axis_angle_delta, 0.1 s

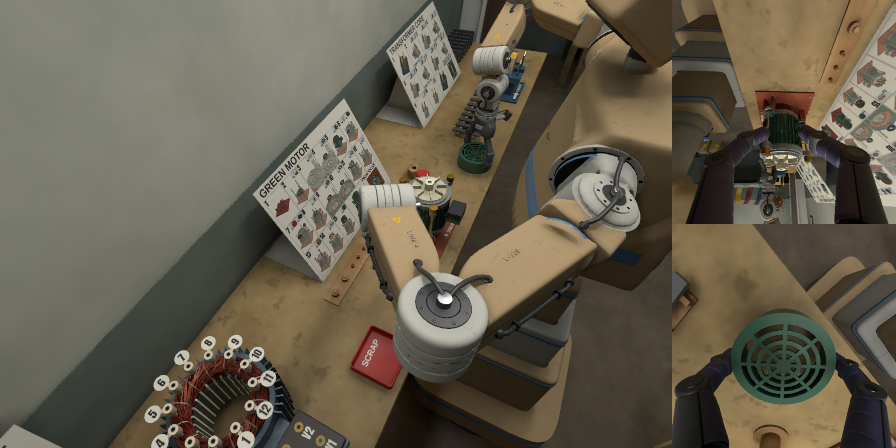R 266 -277 39, 0 0 -100, -71 71 0, 102, tips 0 -60 146, 0 58 147. L 312 235 188, 4 -54 -84, 100 8 0, 33, tips 0 25 146, 0 -25 147. Base. Camera 124 745 862, 38 -54 -76, -87 -48 -9

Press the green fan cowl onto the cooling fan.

right position: -0.1 -0.1 2.4; gripper: 8.7; thumb: 0.0 0.9 0.1; index: 0.0 -1.3 0.1
left position: 0.0 0.0 0.0; gripper: 3.4; thumb: 0.0 0.0 0.0; index: 0.0 0.0 0.0
base: 0.0 0.0 0.0
